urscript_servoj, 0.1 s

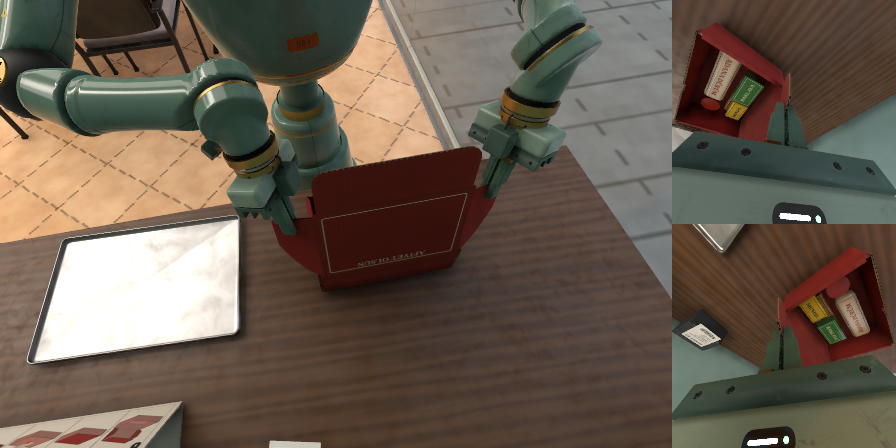R joints 51 32 -65 104 78 -101 37, 462 -119 1015, 27 12 -96, -81 56 -16, 2. L joints 40 33 -42 94 82 -104 -2, 505 201 1016, 23 -19 -96, 93 33 16, 2. Torso joints 487. Base. Camera 750 -112 1482, -49 11 -86, 31 95 -5
servoj([0.8837, 0.5639, -1.1402, 1.8151, 1.3544, -1.7648, 0.6410]) # right
rq_move(250) # right
servoj([0.7054, 0.5801, -0.7302, 1.6444, 1.4291, -1.8096, -0.0274]) # left
rq_move(250) # left
set_torso([0.487])
set_base([0.000, 0.000, 0.0000])

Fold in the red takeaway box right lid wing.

servoj([0.8719, 0.5543, -1.1445, 1.8317, 1.3253, -1.7869, 0.7899]) # right
rq_move(245) # right
servoj([0.6837, 0.5829, -0.7282, 1.6776, 1.3961, -1.8017, 0.1077]) # left
rq_move(245) # left
